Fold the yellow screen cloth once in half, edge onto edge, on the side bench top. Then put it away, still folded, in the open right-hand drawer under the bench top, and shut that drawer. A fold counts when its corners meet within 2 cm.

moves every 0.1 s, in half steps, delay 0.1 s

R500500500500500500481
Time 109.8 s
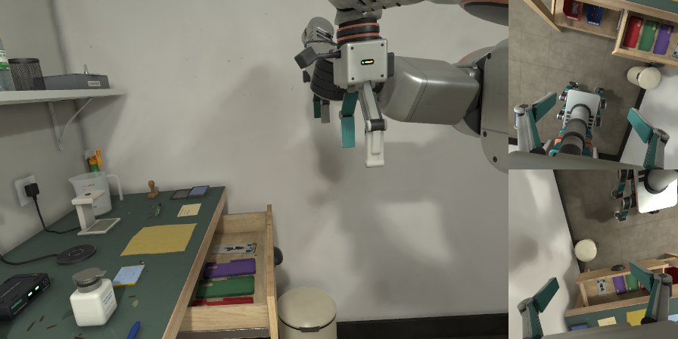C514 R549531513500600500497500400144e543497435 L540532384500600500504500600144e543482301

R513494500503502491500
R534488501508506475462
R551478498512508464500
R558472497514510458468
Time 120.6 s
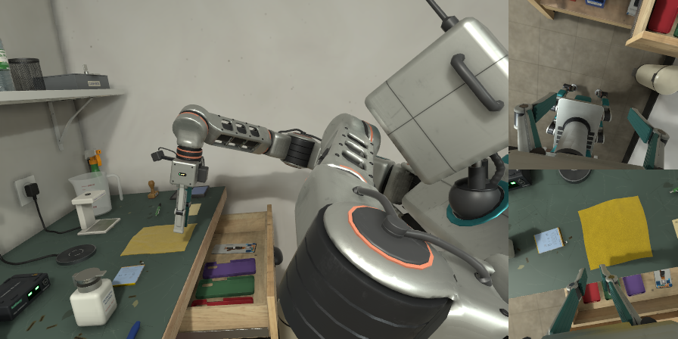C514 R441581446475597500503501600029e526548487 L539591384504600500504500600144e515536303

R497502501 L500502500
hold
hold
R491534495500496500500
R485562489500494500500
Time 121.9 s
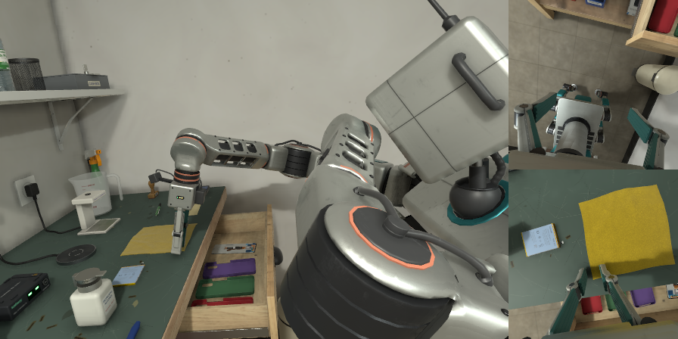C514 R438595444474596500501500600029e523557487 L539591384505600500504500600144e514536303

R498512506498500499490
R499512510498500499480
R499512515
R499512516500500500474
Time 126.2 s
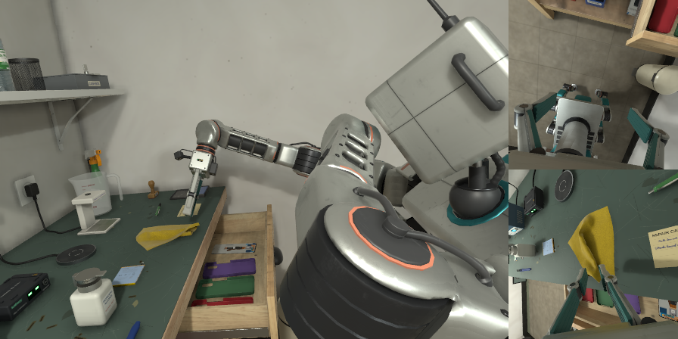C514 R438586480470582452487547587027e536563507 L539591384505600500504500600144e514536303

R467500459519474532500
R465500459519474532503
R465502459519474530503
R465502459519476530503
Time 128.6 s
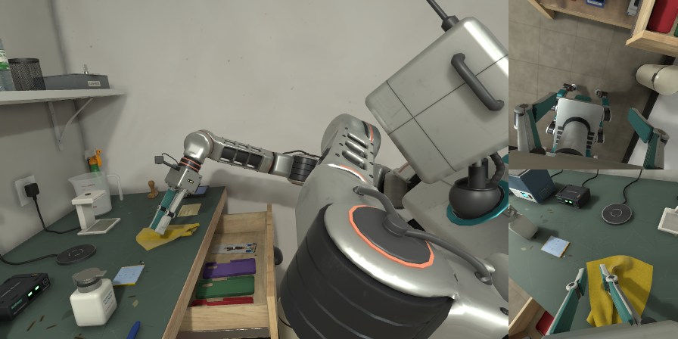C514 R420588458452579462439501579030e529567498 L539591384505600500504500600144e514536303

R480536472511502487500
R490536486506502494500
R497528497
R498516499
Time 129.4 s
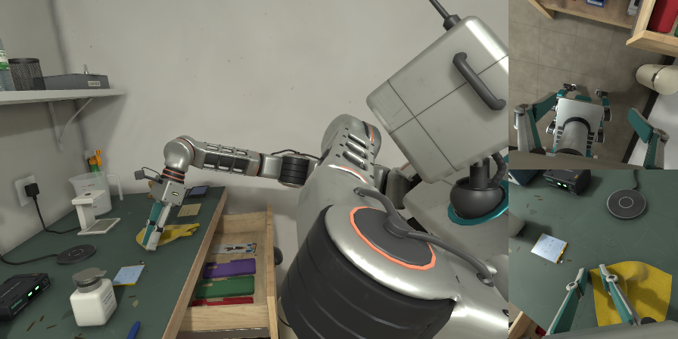C514 R416595452459586470440499580029e521564486 L539592384505600500504500600144e514536303

R493512508
R496510505499500497495
R496510505
R497508503
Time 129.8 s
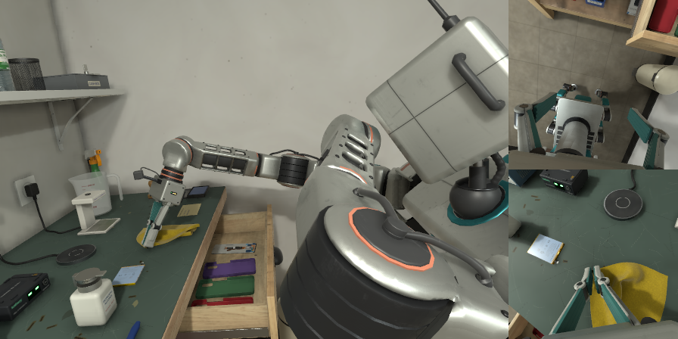C514 R414596453459586470440500580002e521563484 L539592384505600500504500600144e514536303

hold
R496506505
R496506505500500500500
R496502507498502499500
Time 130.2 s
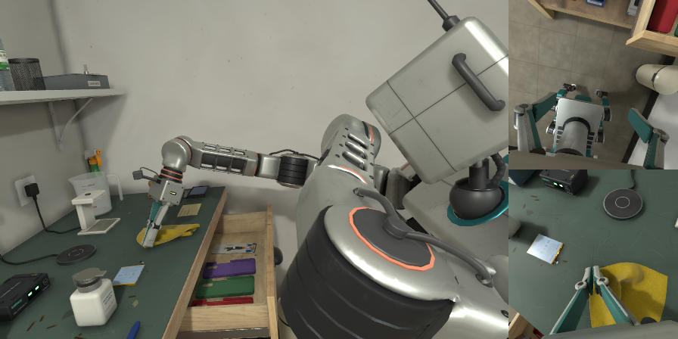C514 R414596454460586469440500580002e520563484 L539592384505600500504500600144e514536303

R493486515491512501500
R490468524480524502500
R487456538474532502500
R484452547472534503500
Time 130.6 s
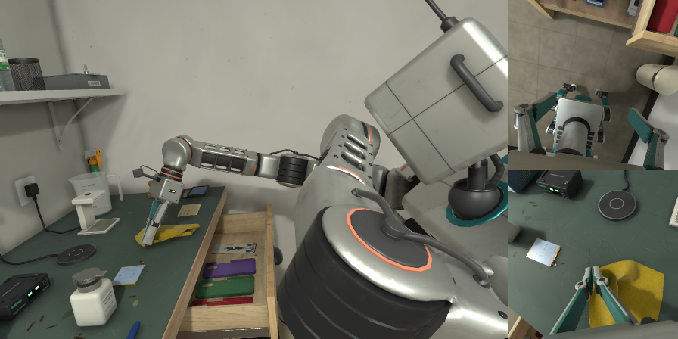C514 R413594456458585468445504583002e521563485 L539592384505600500504500600144e514536303

R477464560472536503500
R472476571473536506500
R471488579472536507500
R470494581474536508500
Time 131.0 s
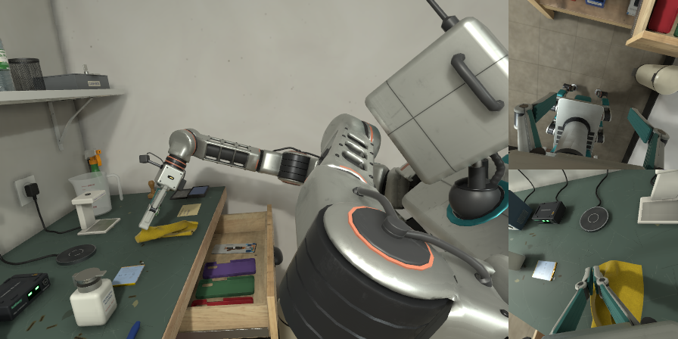C514 R409586466449578464464519591002e523562488 L539591384505600500504500600144e514536303

R471506579473538510500
R472518571475538511500
R478530564477538511500
R482534553479536512500
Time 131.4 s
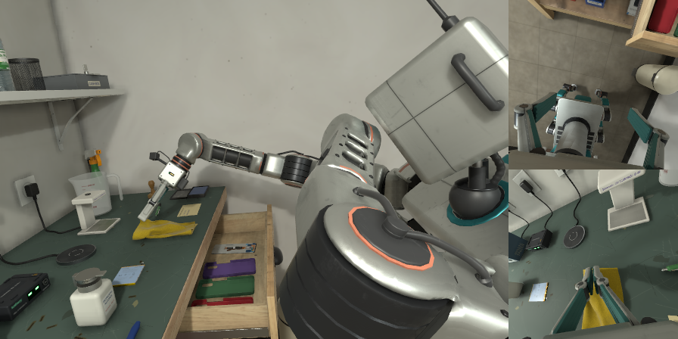C514 R404587479437569465484533593002e525567493 L539591384505600500504500600144e514536303

R487540538482530511500
R491544527487522508500e523558527
R495534515492512506500
hold
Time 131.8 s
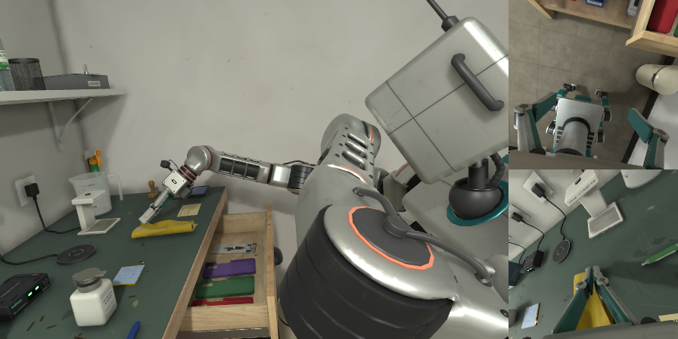C514 R402593487427561470499543590002e530577501 L539591384505600500504500600144e514536303

hold
hold
hold
hold
hold
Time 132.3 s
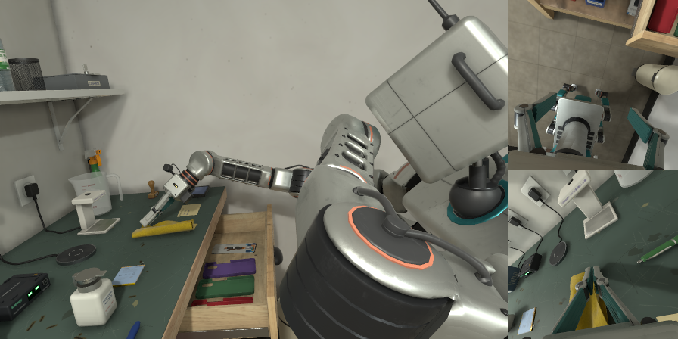C514 R401595488425559471500544590002e531580502 L539591384505600500504500600144e515536303

R499504497
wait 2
R499502496501500498510
R499500491501500498518
R498498487
R498502493500500500504
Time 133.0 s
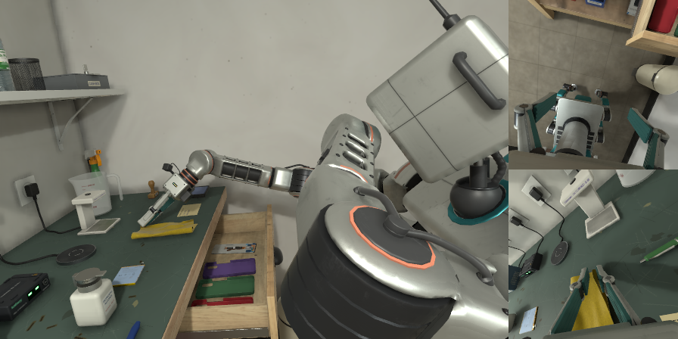C514 R401594487425560471501544590019e531580501 L539591384505600500504500600144e515536303

R504494493
R511486498500500500503
R531470502501500498500
R550456502506500496500
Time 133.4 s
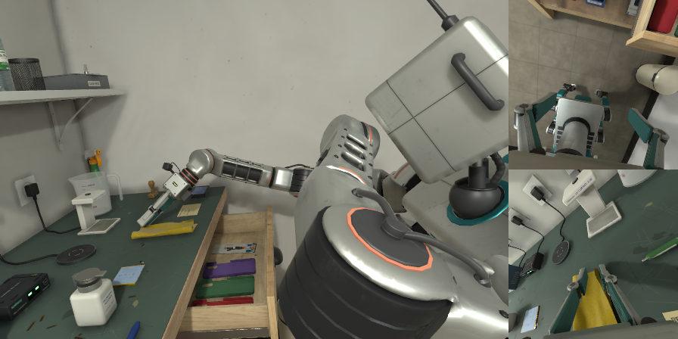C514 R402593486425560471501544590027e531580502 L539592384505600500504500600144e514536303

R570460486514498490500
R584476463525496483500
R591490449530494479500
R595496444533494477503
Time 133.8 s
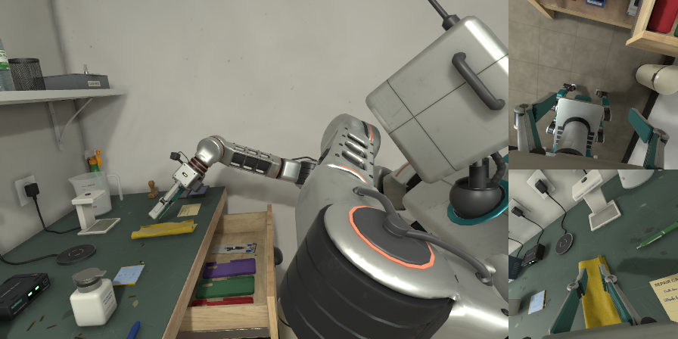C514 R415587483429567477502535594027e538576509 L539591384505600500504500600144e515536303

R596496442536494476500
R596496442536494476500
R596496442536494476500
R590496446533496477500
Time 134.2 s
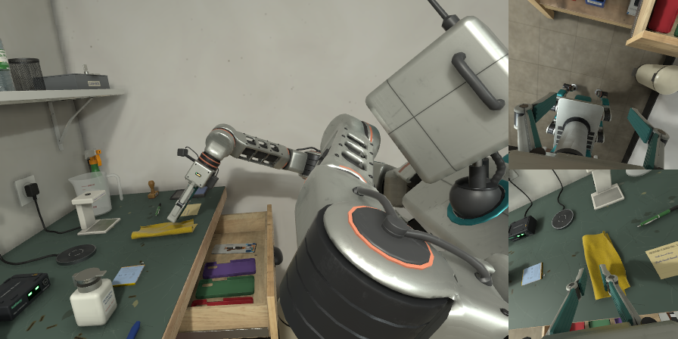C514 R432586473439579491502513599030e541569512 L539591384505600500504500600144e515536303

R563496462523496482500
R532498481
hold
hold
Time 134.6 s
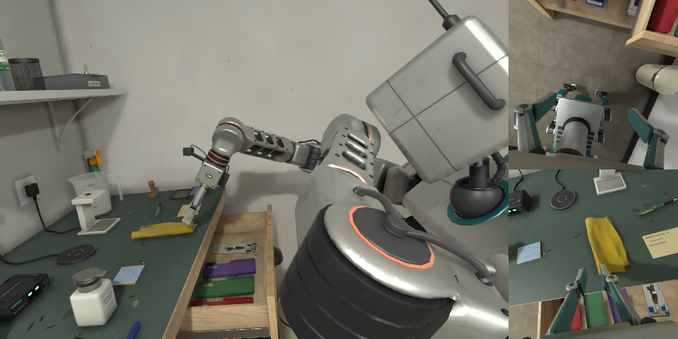C514 R443585467446584500501500600030e542562511 L539591384505600500504500600144e515536303

hold
hold
hold
hold
hold
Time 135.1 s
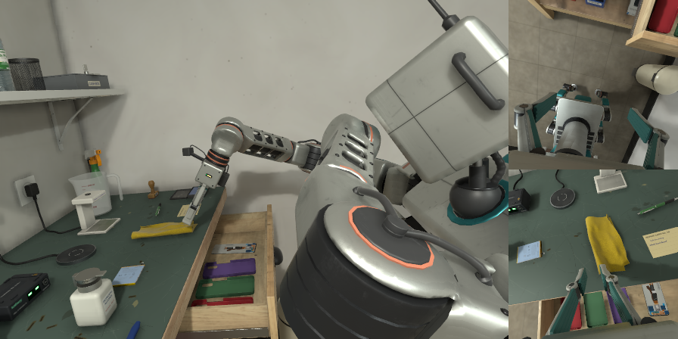C514 R443585467447585500501501600030e541562511 L539591384505600500504500600144e515536303

R500498500
hold
hold
hold
R458504513501502504492
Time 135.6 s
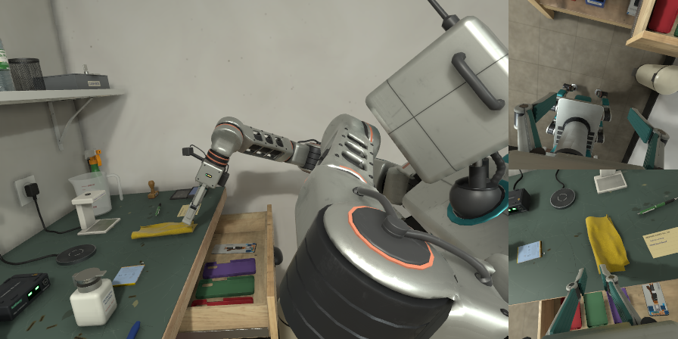C514 R443585467447585500501501600030e541562511 L539591384505600500504500600144e515536303

R415506526500502506484
R384510537499502508500
R377510538499502508494
R378506541501502511500
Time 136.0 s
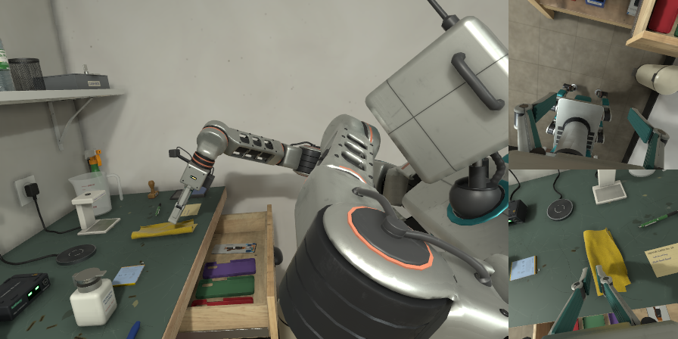C514 R428586471445583500502501600010e536563506 L539592384505600500504500600144e514536303

R379506539502502511495
R385514539502502511500
R399524535501502509500
R434534526
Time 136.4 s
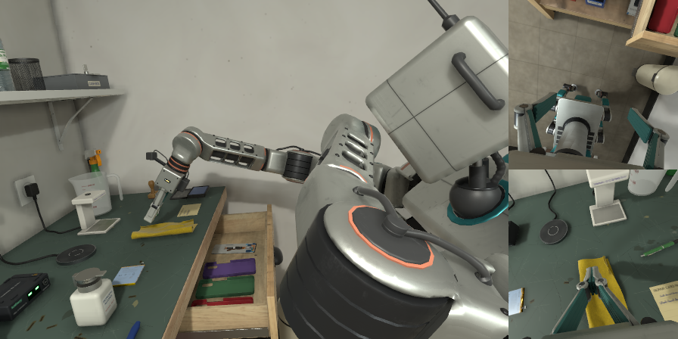C514 R407588478440580501502501600000e526563493 L539592384505600500504500600144e515536303

R466540518
R489536520501502504500
R497526527
R499516534
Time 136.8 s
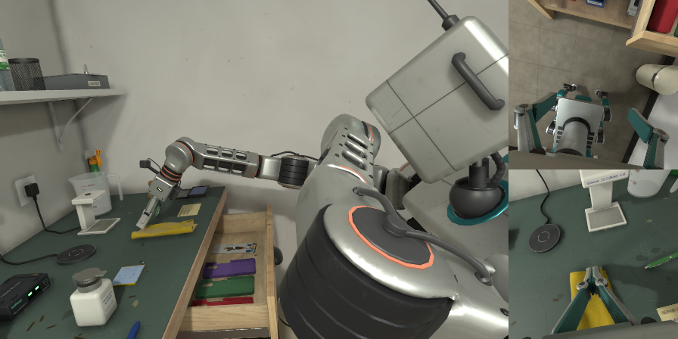C514 R401594482439579501503501600000e521565486 L539591384505600500504500600144e515536303

R502504532
R504478525
R512456515501500498500
R542452500501500492500
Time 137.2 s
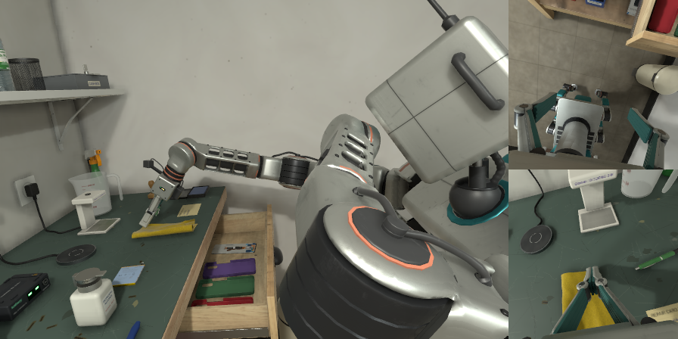C514 R401593487438579501503501600000e522566488 L539592384505600500504500600144e514536303

R582470490499500483500
R610490487500500477500
R620502484498500474500
R621504480498500474500
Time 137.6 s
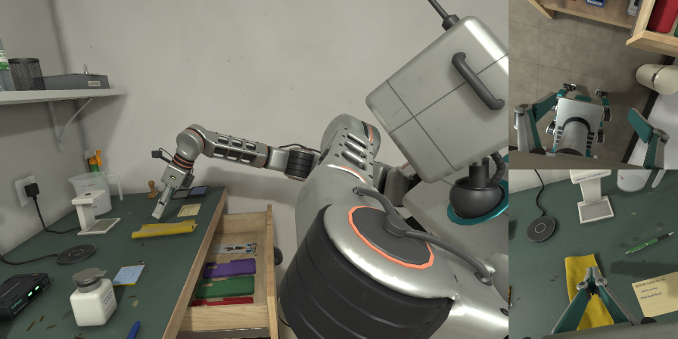C514 R415588486446584502503500600000e528562496 L539592384505600500504500600144e514536303

R611510483498500476500
R580522489498500480500
R542534493
R515540494
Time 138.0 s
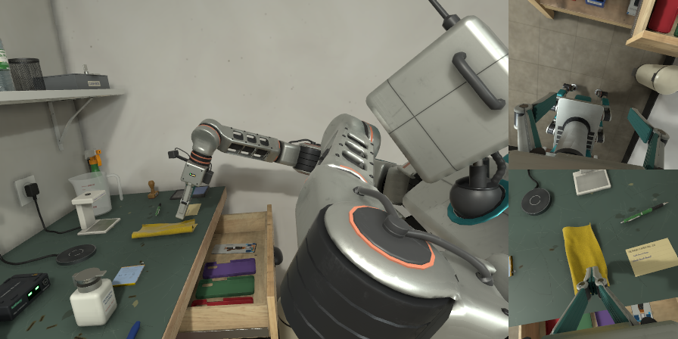C514 R433590483456590501504500600000e536561506 L539591384505600500504500600144e514536303

R505538498
R507524492
R511508485500500500510
R510484484500500500509
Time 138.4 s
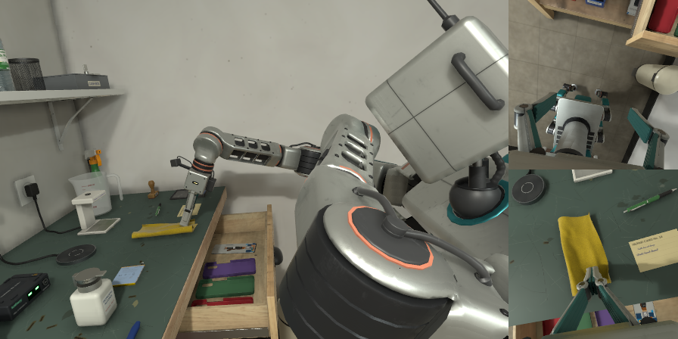C514 R434596482458591501504500600000e537563507 L539591384505600500504500600144e514536303

R507464485500500500519
R514452471500498506500
R528456450500496513521
R538464433501496517500
